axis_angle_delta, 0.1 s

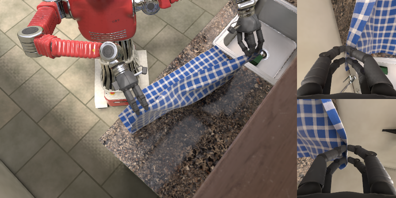R 680 161 1177, 84 40 -37, 33 16 93, 0, tips 18 -6 145, 18 8 145, -18 9 146, -18 -7 145. L 462 626 1177, 62 29 -73, -67 -31 -68, 0, tips 18 2 147, 18 -7 148, -18 -9 148, -18 6 148. Camera 950 166 1990, -35 3 -93, 8 100 0

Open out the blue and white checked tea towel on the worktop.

right position: 0.0 -0.1 0.0; thumb: 0.0 2.1 -1.2; index: 0.0 -3.1 -1.9; middle: 0.0 -3.1 -2.0; ring: 0.0 3.1 -2.0
left position: 0.0 0.0 0.1; rotation: -0.92 0.12 0.36 0.1; thumb: 0.0 -2.6 -1.6; index: 0.0 3.8 -2.7; middle: 0.0 3.7 -2.5; ring: 0.0 -3.8 -2.6
